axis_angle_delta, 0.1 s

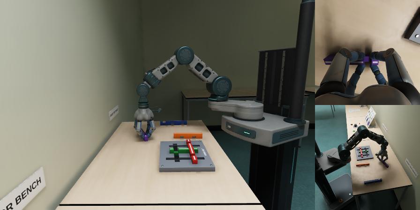R 548 -285 31, 0 0 -100, 79 62 0, 27, tips 0 -23 156, 23 0 156, 0 23 156, -24 0 157. Base. Camera 896 685 409, -40 -89 -20, -91 41 -3

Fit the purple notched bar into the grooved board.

position: 0.0 0.0 0.9; gripper: 1.2; thumb: 0.0 1.3 -0.6; index: -1.9 0.0 -0.9; middle: 0.0 -2.0 -1.0; ring: 2.1 0.0 -1.1
base: 0.0 0.0 0.0
